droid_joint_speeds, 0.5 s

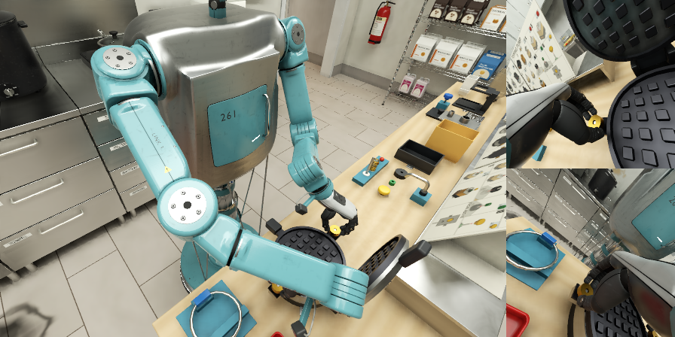R joints 68 12 -76 45 93 -109 -139, 443 -157 893, -7 1 -100, -99 13 7, 25, tips 16 26 124, 22 65 125, 4 66 125. L joints 27 4 -51 101 -22 -106 76, 446 80 893, 6 4 -100, -82 -57 -7, 26, tips 14 -25 125, 21 -66 126, 4 -66 125. Torso joints 380. Base. Camera 578 -392 1495, -53 52 -67, 68 73 4

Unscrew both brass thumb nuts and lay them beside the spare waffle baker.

[-0.36, 0.69, 0.39, 0.90, 0.29, 0.92, 1.61, 0.58, 0.000, -0.015, 0.000, 0.001, 0.021, 0.001, 0.000, 0.017, 0.001, 0.11, 0.75, -0.07, 0.41, 1.10, 1.08, -1.18, 0.57, 0.001, 0.012, 0.001, 0.000, -0.019, 0.001, 0.000, -0.019, 0.001, 0.001, 0.000, 0.000, 0.000]
